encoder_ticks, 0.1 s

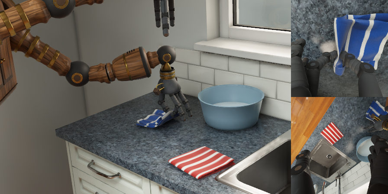R joints 101 -23 15 5 -115 -66, 686 31 445, 0 0 -100, 0 100 0, 126, tips 0 -75 145, 23 74 147, 0 74 147, -23 74 147. L joints 44 6 58 4 -102 -40, 684 298 49, 1 0 -100, -80 60 0, 1, tips 0 9 145, 23 -77 145, 0 -10 147, -23 -78 145. Torso joints 870. Camera 682 -1374 718, -5 94 -34, 100 3 -8
3194,1791,2216,2099,744,1298,126,0,-75,145,23,74,147,0,74,147,-23,74,147,2554,2118,2705,2097,889,1593,1,0,9,145,23,-77,145,0,-10,147,-23,-78,145,870

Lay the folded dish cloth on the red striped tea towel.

3201,1791,2202,2102,751,1298,126,0,-75,145,23,74,147,0,74,147,-23,74,147,2563,2096,2716,2082,870,1509,0,0,1,141,23,-77,146,0,4,142,-23,-77,145,870
